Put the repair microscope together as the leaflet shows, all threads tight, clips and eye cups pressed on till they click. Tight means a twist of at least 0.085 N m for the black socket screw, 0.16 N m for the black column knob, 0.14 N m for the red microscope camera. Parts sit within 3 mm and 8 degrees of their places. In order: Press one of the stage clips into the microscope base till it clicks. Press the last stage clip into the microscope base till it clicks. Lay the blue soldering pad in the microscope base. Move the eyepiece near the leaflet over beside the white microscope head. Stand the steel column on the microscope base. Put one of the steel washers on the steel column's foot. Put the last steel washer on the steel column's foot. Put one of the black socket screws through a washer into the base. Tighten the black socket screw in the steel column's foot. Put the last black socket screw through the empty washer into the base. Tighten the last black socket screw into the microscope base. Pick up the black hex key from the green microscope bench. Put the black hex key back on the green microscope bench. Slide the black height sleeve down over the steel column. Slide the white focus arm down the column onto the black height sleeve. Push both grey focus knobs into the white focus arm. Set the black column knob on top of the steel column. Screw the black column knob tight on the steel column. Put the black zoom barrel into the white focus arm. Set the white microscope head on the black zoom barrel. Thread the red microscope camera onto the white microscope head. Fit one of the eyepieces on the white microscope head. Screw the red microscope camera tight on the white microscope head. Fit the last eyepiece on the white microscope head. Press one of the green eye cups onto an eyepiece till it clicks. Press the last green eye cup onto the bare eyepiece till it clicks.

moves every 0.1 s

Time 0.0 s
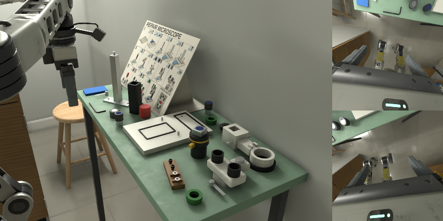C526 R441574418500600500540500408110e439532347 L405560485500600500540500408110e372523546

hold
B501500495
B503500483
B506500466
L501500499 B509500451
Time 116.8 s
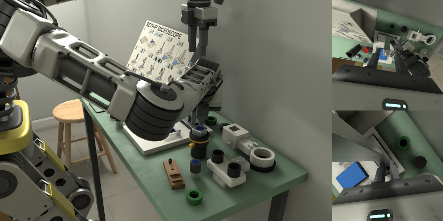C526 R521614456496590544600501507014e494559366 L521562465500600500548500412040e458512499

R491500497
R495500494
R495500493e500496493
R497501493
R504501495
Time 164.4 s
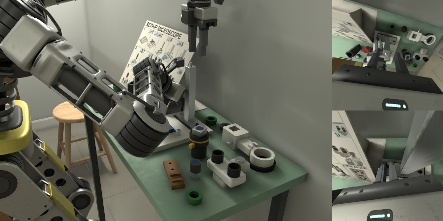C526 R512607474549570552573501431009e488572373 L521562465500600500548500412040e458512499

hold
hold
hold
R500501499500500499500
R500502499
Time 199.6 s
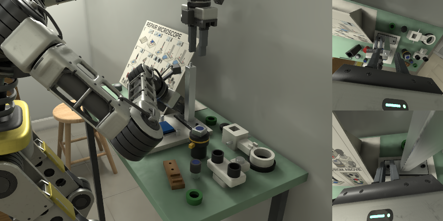C526 R512613474555570546565498424013e484577378 L521562465500600500548500412040e458512499

R499500501500483500500e508486483
R499499501500485500500
R500499500500491500500
hold
hold
hold
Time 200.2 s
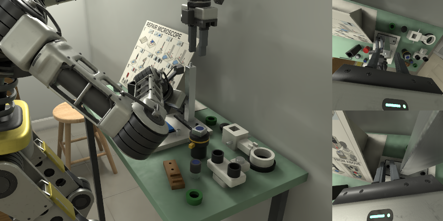C526 R512612474547570555577498436013e487572372 L521562465500600500548500412040e458512499

R500501500500506500487
R500501500500513500500
R501501499500517501500
R501501499500518501500
R501501499500519500500
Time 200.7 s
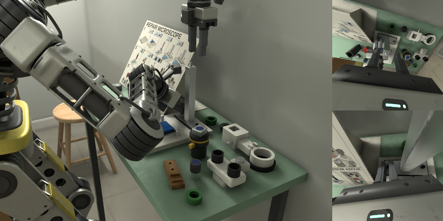C526 R513612474557570543561499421009e484578378 L521562465500600500548500412040e458512499

R501501499500520500500
R500501499500520500500
R500501499500519500500e494507524
R500501499500517500500
R500501500500514500500
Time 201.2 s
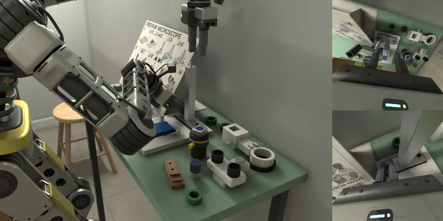C526 R513612473569569519529498404009e480583391 L521562465500600500548500412040e458512499

R500501500500508501500
hold
hold
R500501501500494500514
R500501501500487500505
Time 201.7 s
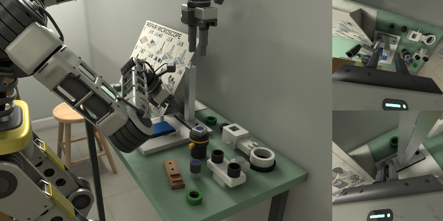C526 R513613473570570517525498403020e479583392 L521562465500600500548500412040e458512499

R500500501500483500500
R500499501500481500500
R499499501500481500500
R499500501501481500500e510488476
R499500501501480500500
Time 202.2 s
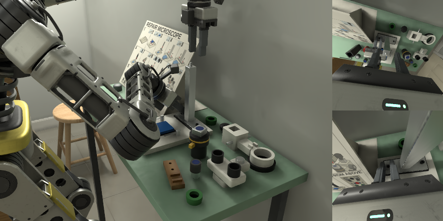C526 R512613473560570539556498417014e483579380 L521562465500600500548500412040e458512499

R500500500500481500500
R500499501500483500500
R500499501500485500500
R499500500500491500500
hold
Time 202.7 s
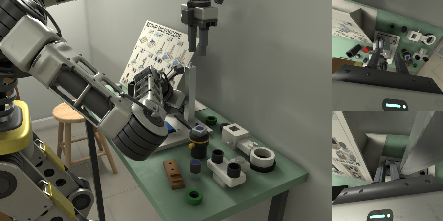C526 R512612474547570554577498436014e487573371 L521562465500600500548500412040e458512499

hold
hold
R501500500500506501486
R501500500500513501500
R501500500500517500500
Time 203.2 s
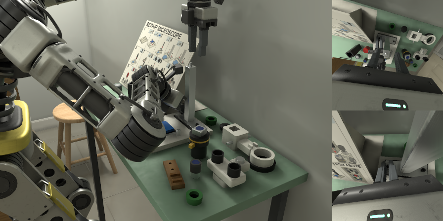C526 R512612474551570550571499430009e486575374 L521562465500600500548500412040e458512499

R501501499500518500500
R501501499500519500500
R501501499500520500500e493510524
R501501499500520500500e494508524
R501501500500519500500
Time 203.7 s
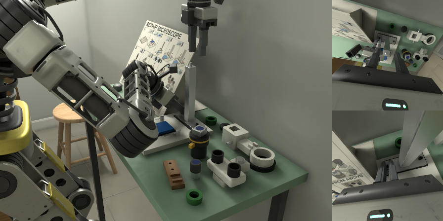C526 R513612473567570526538499407008e482581386 L521562465500600500548500412040e458512499

R500501500500517500500
R500501500500514500500
R500501500500508500500
hold
hold
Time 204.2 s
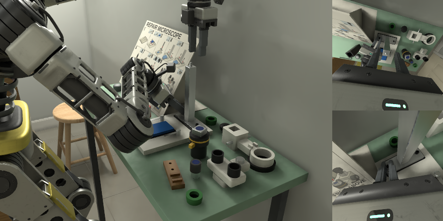C526 R513612473570570514521498402008e479584394 L521562465500600500548500412040e458512499

R500501501500493500514
R500501501500487500505
R500500501500483500500
R500499501500481500500
R500500501500481500500
